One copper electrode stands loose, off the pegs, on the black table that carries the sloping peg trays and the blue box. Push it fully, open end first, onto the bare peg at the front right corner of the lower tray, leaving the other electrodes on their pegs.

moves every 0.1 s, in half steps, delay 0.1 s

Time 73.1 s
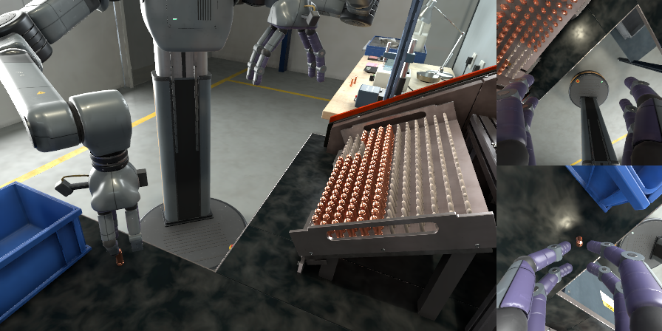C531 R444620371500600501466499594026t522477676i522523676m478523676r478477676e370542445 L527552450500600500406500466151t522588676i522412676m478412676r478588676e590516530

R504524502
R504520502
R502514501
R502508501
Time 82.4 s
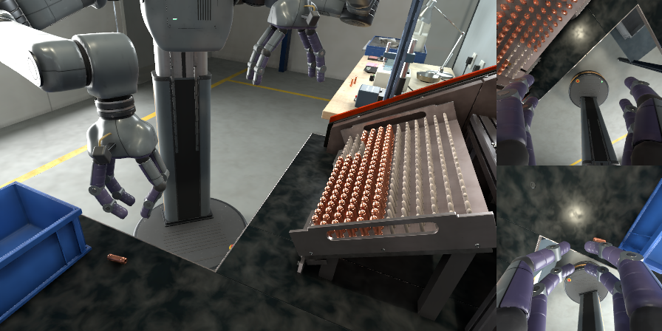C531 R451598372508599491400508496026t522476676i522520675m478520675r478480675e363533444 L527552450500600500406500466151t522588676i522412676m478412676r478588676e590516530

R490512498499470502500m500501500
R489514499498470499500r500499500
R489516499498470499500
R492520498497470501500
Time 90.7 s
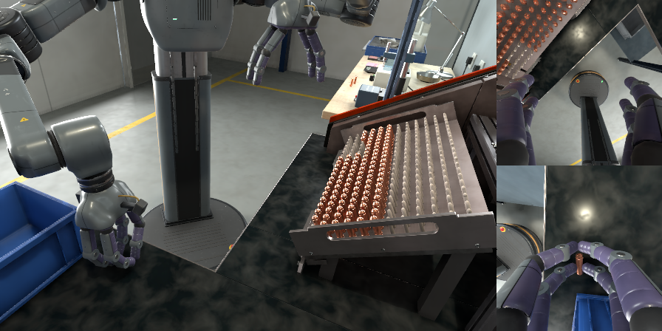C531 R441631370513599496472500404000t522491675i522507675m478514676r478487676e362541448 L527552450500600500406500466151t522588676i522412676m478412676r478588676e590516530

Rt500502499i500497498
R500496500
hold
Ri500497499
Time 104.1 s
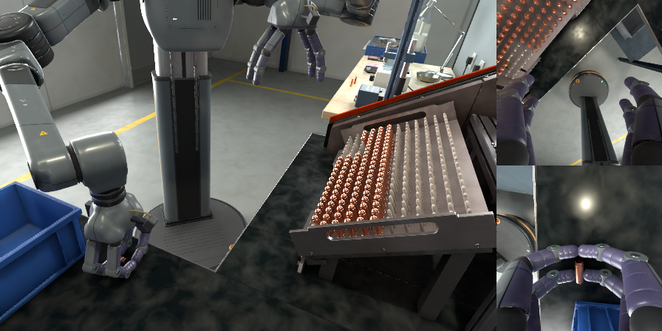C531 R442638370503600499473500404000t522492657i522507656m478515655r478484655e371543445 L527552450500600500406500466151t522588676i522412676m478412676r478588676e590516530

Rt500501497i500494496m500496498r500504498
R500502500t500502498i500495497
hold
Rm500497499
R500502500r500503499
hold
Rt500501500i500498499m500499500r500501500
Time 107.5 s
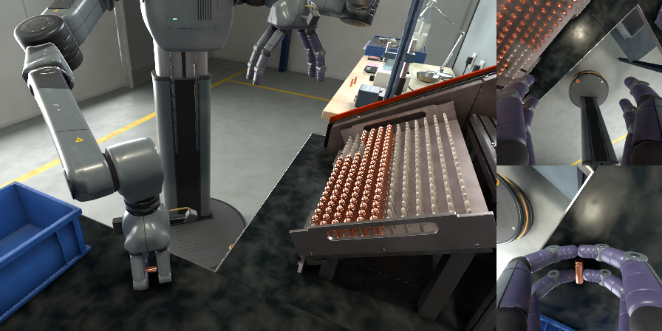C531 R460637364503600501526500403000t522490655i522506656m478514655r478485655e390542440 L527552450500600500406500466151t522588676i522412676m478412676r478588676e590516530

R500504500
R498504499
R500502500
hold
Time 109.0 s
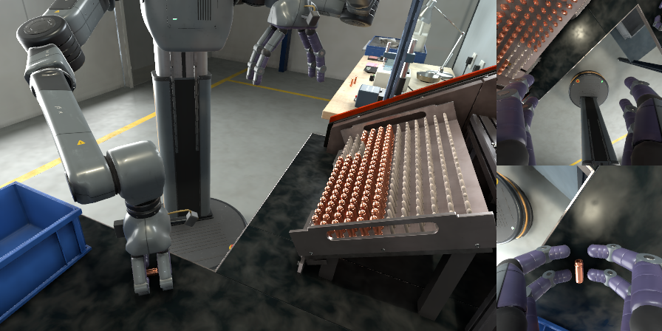C531 R460638363503600501527500404026t522478656i522522656m478523656r478478656e391543440 L527552450500600500406500466151t522588676i522412676m478412676r478588676e590516530

hold
R500496500
R500490500
R500484500
R499480502
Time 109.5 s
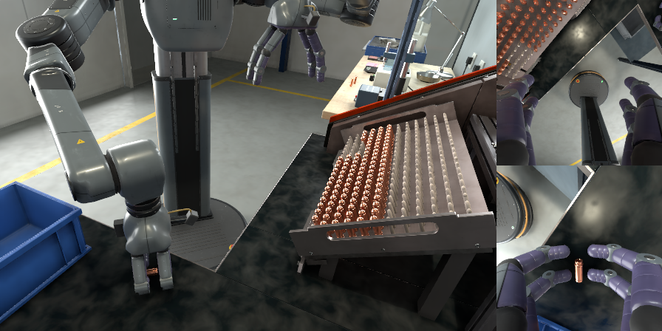C531 R460637363503600501527500404026t522477656i522522656m478523656r478477656e391542440 L527552450500600500406500466151t522588676i522412676m478412676r478588676e590516530

R499480502
R500480500
R500484500
hold
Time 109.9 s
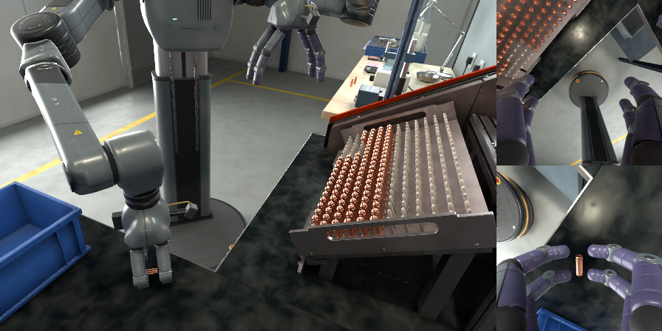C531 R460633364503600501527500404026t522477656i522522656m478523656r478477656e389541440 L527552450500600500406500466151t522588676i522412676m478412676r478588676e590516530

hold
hold
R502498496500514500500t500501500r500501500
R503498495500526500500
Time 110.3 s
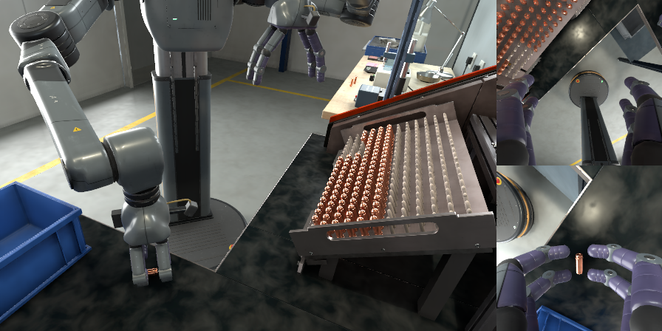C531 R460632363503600501525500403026t522477656i522522656m478523656r478477656e389540440 L527552450500600500406500466151t522588676i522412676m478412676r478588676e590516530

R500500496500528500500
R500500496500528500500
R500498496500528500500
R498498495500528500500
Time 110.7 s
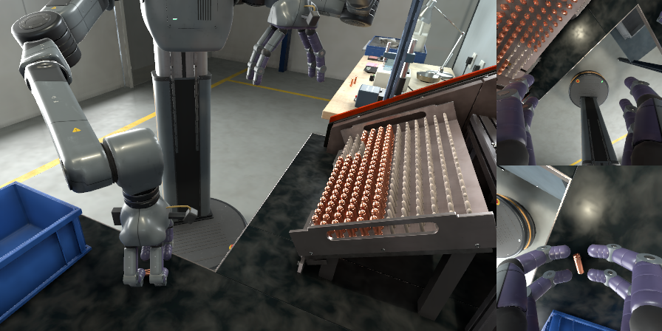C531 R460632362503600500503500400025t522478656i522522656m478523656r478478656e390540439 L527552450500600500406500466151t522588676i522412676m478412676r478588676e590516530

R498500495500530500500
R499500493500532500500
R499500493500532500500
R498498495498532499500
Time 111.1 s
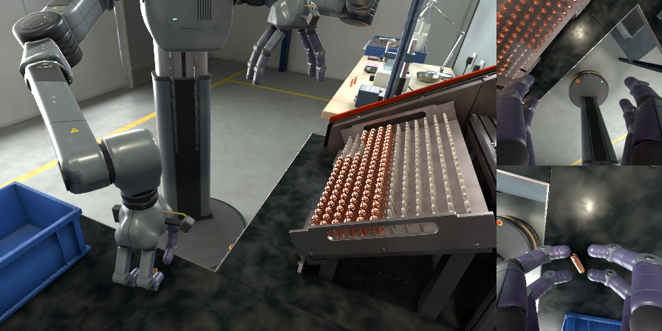C531 R460631361503600500479500402025t522478656i522522656m478523656r478478656e390540439 L527552450500600500406500466151t522588676i522412676m478412676r478588676e590516530

R498500495498532499500
R496500494500532500500
R496500494500534500500
R496498494500534500500
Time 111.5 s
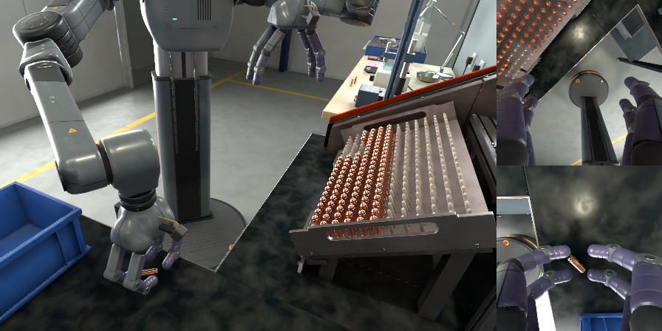C531 R459631359503600498455500411025t522478656i522522656m478523656r478478656e391540439 L527552450500600500406500466151t522588676i522412676m478412676r478588676e590516530

R495500496499534502500
R495498496499536502500
R493498497500536500500
R493500497500536500500
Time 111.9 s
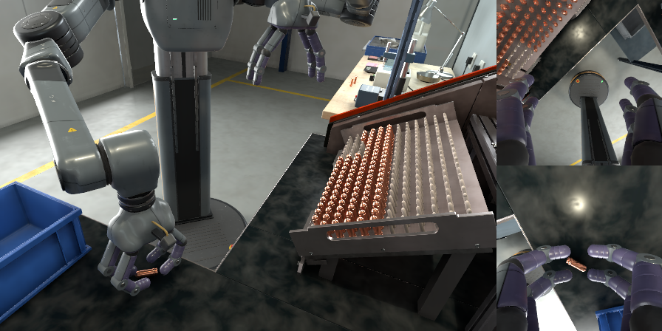C531 R458631358502600497432500427025t522478656i522522656m478523656r478478656e391540439 L527552450500600500406500466151t522588676i522412676m478412676r478588676e590516530

R494500495500536500500
R494498495500536500500
R493498497500536500500
R493500497500538500500
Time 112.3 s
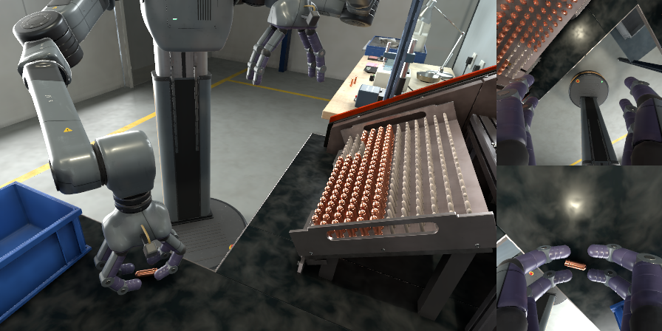C531 R456631357501600497414500449025t522478656i522522656m478523656r478478656e391540439 L527552450500600500406500466151t522588676i522412676m478412676r478588676e590516530

R493500497500538500500
R494498499500536500500
R494498499500536500500
R492500498498536499500
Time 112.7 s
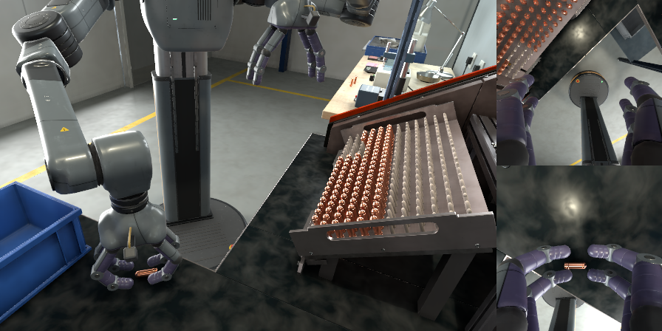C531 R455631356501600497403500476025t522478656i522522656m478523656r478478656e390540439 L527552450500600500406500466151t522588676i522412676m478412676r478588676e590516530

R492500498500538500500
R491500500500538500500
R491500500500536500500
R491500500500536500500
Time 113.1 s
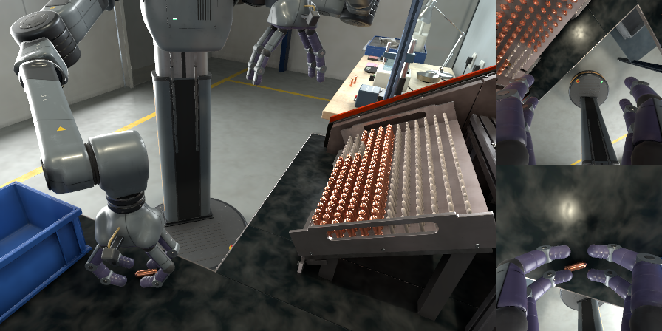C531 R453631356500600496400500505025t522478656i522522656m478523656r478478656e389540439 L527552450500600500406500466151t522588676i522412676m478412676r478588676e590516530

R493498501500536500500
R492500503500536500500
R492500503500536500500
R494500504500536500500
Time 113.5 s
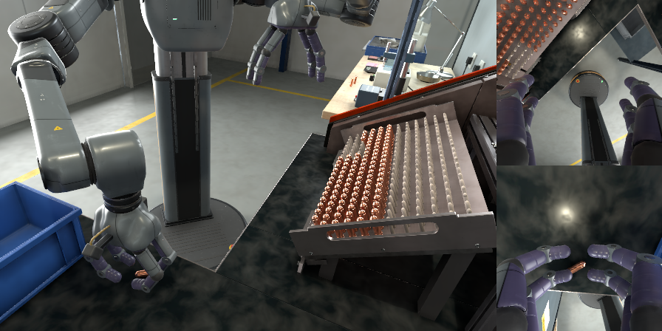C531 R451631356499600496406500533025t522478656i522522656m478523656r478478656e388540440 L527552450500600500406500466151t522588676i522412676m478412676r478588676e590516530

R494500504500534500500
R493500506500534500500e497508501
R494500504500534500500e499510502
R494500504500534500500
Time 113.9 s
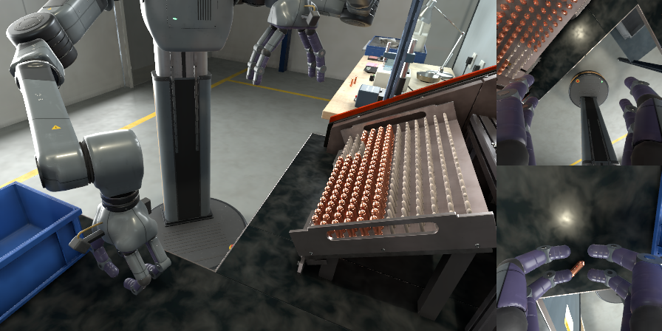C531 R450631357498600497418500558025t522478656i522522656m478523656r478478656e387541440 L527552450500600500406500466151t522588676i522412676m478412676r478588676e590516530

R496498505500532500500
R496498505499532502500
R496500505501532503500
R495500506502530501500
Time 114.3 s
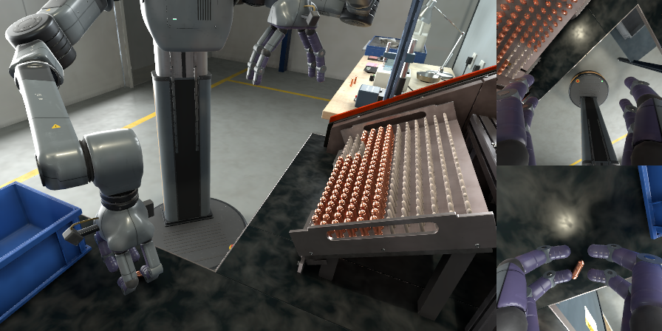C531 R448631358497600497436500577025t522478656i522522656m478523656r478478656e386542441 L527552450500600500406500466151t522588676i522412676m478412676r478588676e590516530

R496498505500530500500
R496500505500530500500
R497500505500528500500
R497500505500528500500
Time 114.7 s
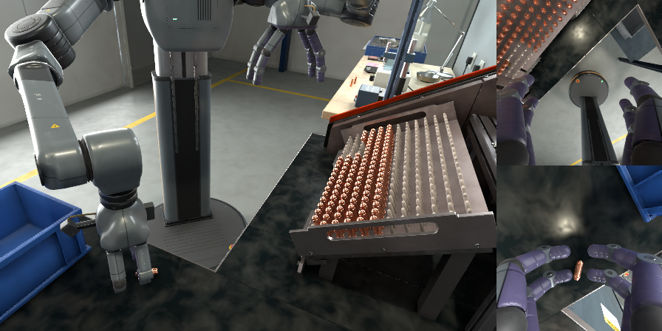C531 R447631359496600498456500590025t522478656i522522656m478523656r478478656e385542441 L527552450500600500406500466151t522588676i522412676m478412676r478588676e590516530

R497498505500526500500
R498498504500524500500
R499498502500514500500
R499500502500504500500
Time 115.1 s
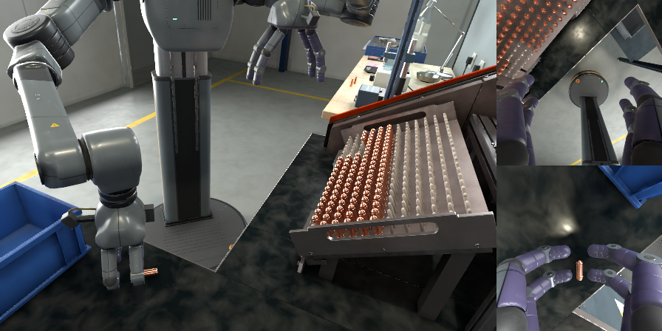C531 R447631360496600499474500597025t522478656i522522656m478523656r478478656e384543441 L527552450500600500406500466151t522588676i522412676m478412676r478588676e590516530

hold
hold
L504496506
L510492511
L517488519
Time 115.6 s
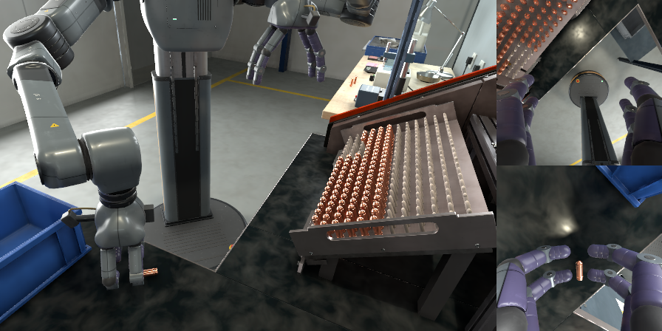C531 R447631360496600499474500597025t522478656i522522656m478523656r478478656e384543441 L527552451500600500406500466151t522588676i522412676m478412676r478588676e590516530

L523484526
L530478536
L536474541
L539472545
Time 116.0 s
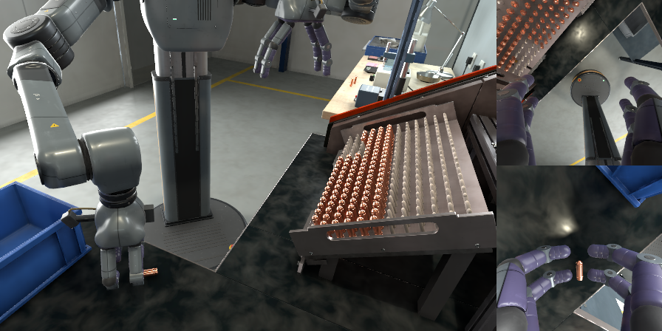C531 R447631360496600499474500597025t522478656i522522656m478523656r478478656e384543441 L532548456500600500406500466151t522588676i522412676m478412676r478588676e593514538

L541472548
L542472546
L543474545
L541474544
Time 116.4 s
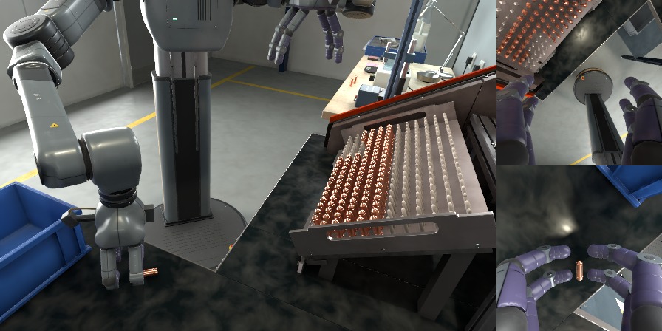C531 R447631360496600499474500597025t522478656i522522656m478523656r478478656e384543441 L542542467500600500406500466151t522588676i522412676m478412676r478588676e596511551

L536474541
L532476535
L526482530
L518486522
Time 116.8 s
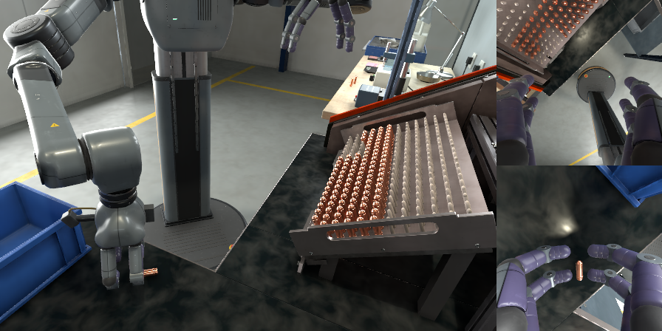C531 R447631360496600499474500597025t522478656i522522656m478523656r478478656e384543441 L550537476500600500406500466151t522588676i522412676m478412676r478588676e596509563

L512490512
L505496504
hold
hold
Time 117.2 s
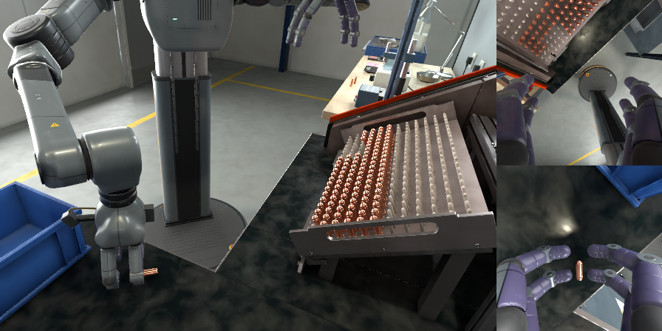C531 R447631360496600499474500597025t522478656i522522656m478523656r478478656e384543441 L553534479500600500406500466151t522588676i522412676m478412676r478588676e596508568

L500502500
R500498500 L500506500
Re496510500 L500510500e500510500
Re492516498 L500516500e500518500
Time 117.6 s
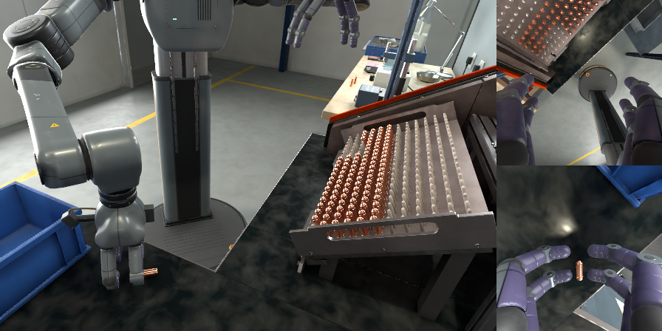C531 R447631360496600499474500597025t522478656i522522656m478523656r478478656e384543441 L553535479500600500406500466151t522588676i522412676m478412676r478588676e596508568

Re492516498 L500520500e500524500
Re492516498 L500526500e500528500
Re492522498 L499532502e500532500
Re490524498 L499534502e500536500
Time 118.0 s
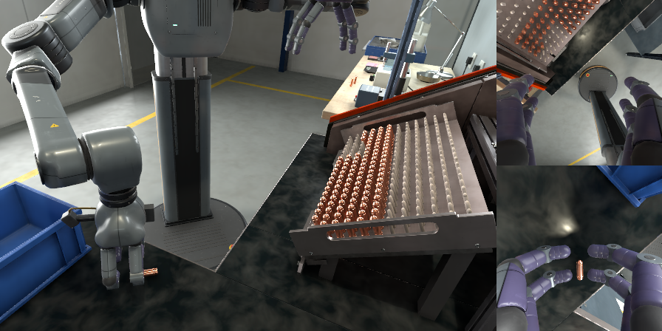C531 R447631360496600499474500597025t522478656i522522656m478523656r478478656e382546441 L553540479500600500406500466151t522588676i522412676m478412676r478588676e596513568

R502496501e491524496 L500536500e500538500
Re493526497 L500538500e500540500
Re493526497 L500540500e500540500
Re493528497 L500542500e500540500
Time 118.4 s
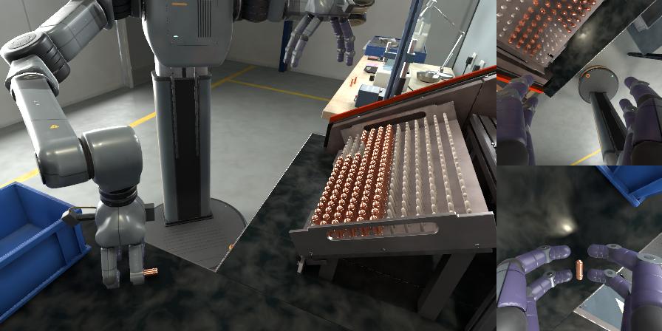C531 R447630360496600499474500597025t522478656i522522656m478523656r478478656e380552440 L553548479500600500406500466151t522588676i522412676m478412676r478588676e596521568

R500500500e495528497 L500540500e500542500
Re495526496 L500538500e500540500
Re495524496 L500538500e500538500
Re497524496 L500534500e500536500
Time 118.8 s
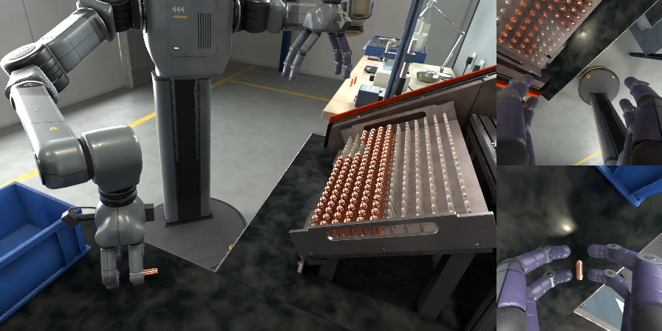C531 R447630360496600499474500597025t522478656i522522656m478523656r478478656e378558440 L553558479500600500406500466151t522588676i522412676m478412676r478588676e596530568

Re498520499 L500530500e500530500
Re499518497 L499526502e500526500
R500502500 L499520502e500520500
R500502500 L500514500e500516500
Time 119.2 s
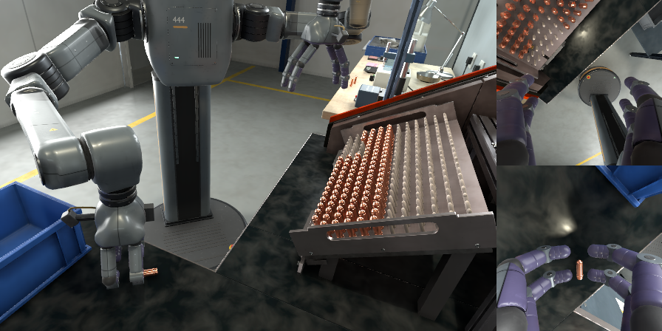C531 R447630360496600499474500597025t522478656i522522656m478523656r478478656e378563439 L553565479500600500406500466151t522588676i522412676m478412676r478588676e596537568

L498510499e500510500
L500506500
hold
hold
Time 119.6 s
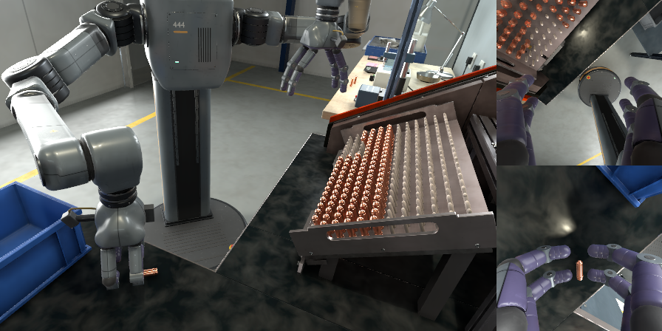C531 R447631360496600499474500597025t522478656i522522656m478523656r478478656e377565439 L553567479500600500406500466151t522588676i522412676m478412676r478588676e596540568

hold
R500504500
R500508500
R501512503
R501514503
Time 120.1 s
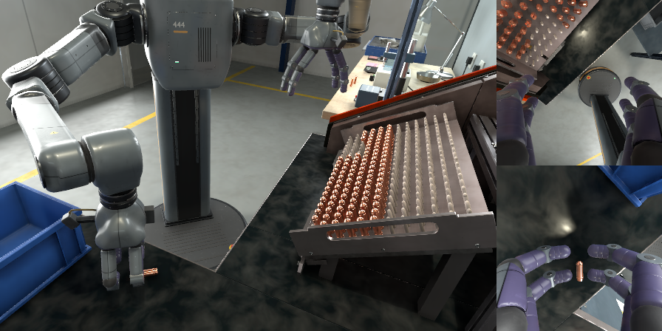C531 R447632360496600499474500597025t522478656i522522656m478523656r478478656e378565439 L553567479500600500406500466151t522588676i522412676m478412676r478588676e596540568

R502516501501500498500
R502516501
R502516501
R500516500
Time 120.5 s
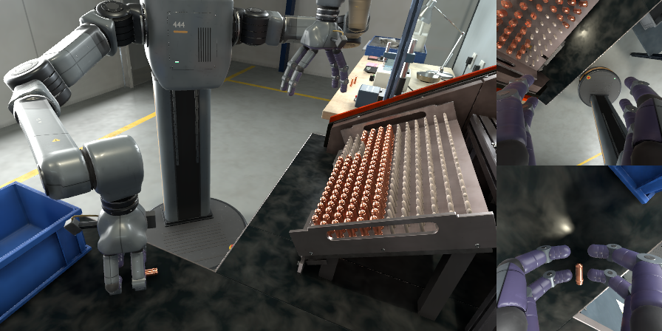C531 R448635361497600500474500597025t522478656i522522656m478523656r478478656e378566439 L553567479500600500406500466151t522588676i522412676m478412676r478588676e596540568

R500512500
R500506500
R500502500
hold
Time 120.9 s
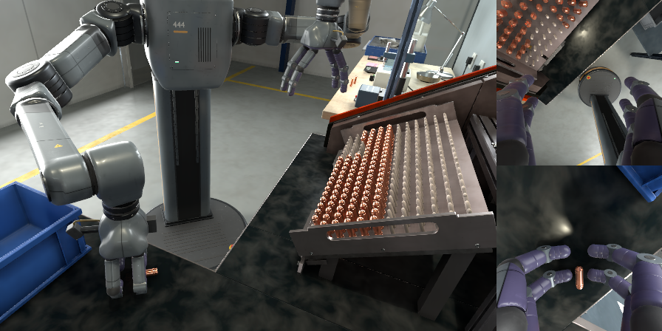C531 R448637361497600500474500597025t522478656i522522656m478523656r478478656e378567439 L553567479500600500406500466151t522588676i522412676m478412676r478588676e596540568

hold
R499500502
R499502502
R500502500
R500502500
R500502500
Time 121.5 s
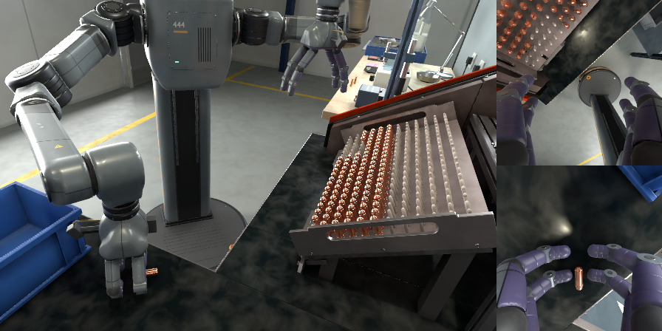C531 R448638361497600499474500597025t522478656i522522656m478523656r478478656e378567439 L553567479500600500406500466151t522588676i522412676m478412676r478588676e596540568

R500504500
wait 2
Rt500505500i500495499m500495500r500504500
hold
Ri500495499r500504500
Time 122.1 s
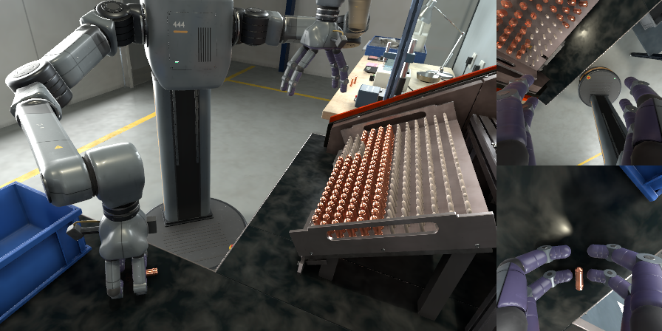C531 R448638361497600499474500597021t522480656i522521656m478521655r478480655e378567439 L553567479500600500406500466151t522588676i522412676m478412676r478588676e596540568

Rt500503500i500495500m500496501r500504501
Ri500495500m500496501r500504501
Rt500503500m500496501r500504501
Rt500503500i500495500m500495500r500505500
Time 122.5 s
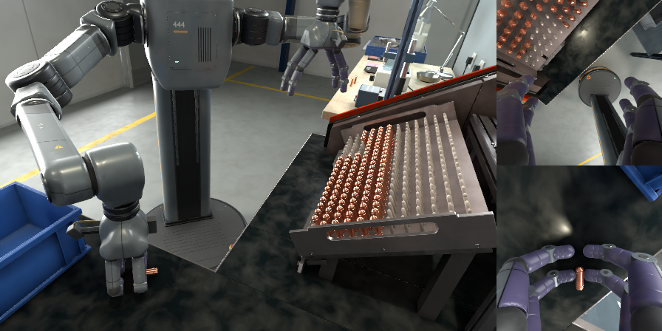C531 R448638361497600499474500597011t522484656i522515656m478516656r478484656e378567439 L553567479500600500406500466151t522588676i522412676m478412676r478588676e596540568

Rt500504500i500495500m500501500r500499500
Rt500504500m500501500r500499500
Rt500504500i500495500m500501500
Rt500504500i500495500
